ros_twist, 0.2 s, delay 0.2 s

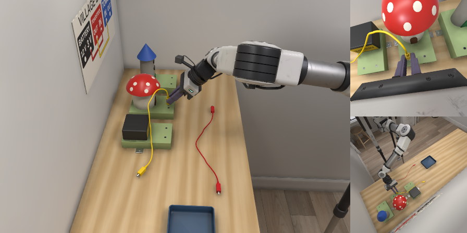R 827 -206 70, 67 6 -74, 11 -99 1, 12. Base. Camera 654 736 763, 13 -77 -63, -99 -16 0

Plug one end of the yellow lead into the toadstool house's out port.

twist: {linear: {x: 0.001, y: 0.000, z: -0.037}, angular: {x: 0.00, y: 0.00, z: 0.00}}
gripper: {position: 0.000}
cmd_vel: {linear: {x: 0.000, y: 0.000}, angular: {z: 0.00}}
